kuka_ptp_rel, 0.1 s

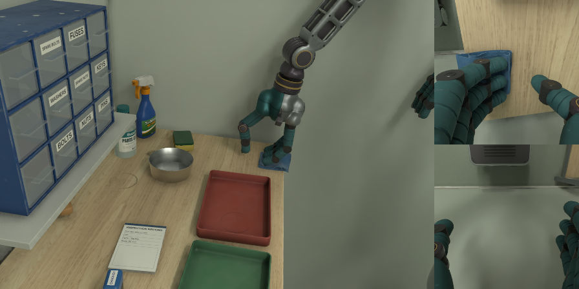R joints -37 28 -4 125 -23 40 -36, 448 60 242, 0 0 -100, 0 100 0, 202, tips 0 -119 232, 37 116 235, 0 116 235, -37 116 235. L joints -3 51 -66 121 -104 -26 -22, 394 634 33, 1 16 -99, 1 99 16, 46, tips 0 62 232, 37 -12 234, 0 -12 234, -37 -12 234. Torso joints 230. Camera -722 666 669, 86 10 -49, 15 -99 7

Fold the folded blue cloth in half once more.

R: PTP_REL {A1 -0.01, A2 0.08, A3 -0.02, A4 0.01, A5 -0.03, A6 -0.08, A7 0.04}
L: PTP_REL {A1 -0.67, A2 -0.11, A3 0.26, A4 0.86, A5 1.06, A6 0.58, A7 -0.41}
L: GRIP(46.6)
